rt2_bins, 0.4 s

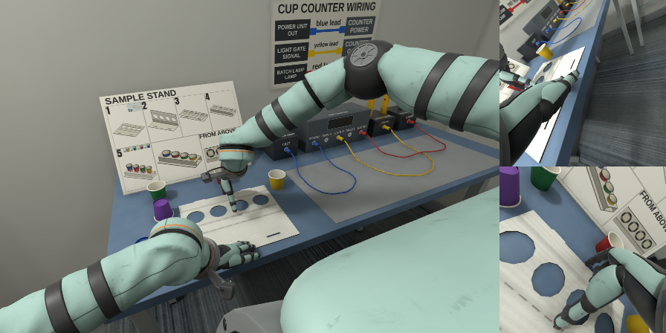R 582 48 16, -15 0 -99, 99 -3 -15, 62, tips 13 -11 103, 13 90 103, 5 37 62. L 352 115 -4, -11 -6 -99, -69 72 4, 25, tips 47 -87 62, 22 -120 81, 4 -129 85. Base. Camera 53 185 444, 80 -31 -51, -38 -93 -4

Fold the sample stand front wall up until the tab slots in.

0 126 128 128 128 128 128 69 128 128 128 127 124 129 128 128 128 128 128 129 128 128 128 224 128 128 128 128 128 128 129 129 129 128 128 128
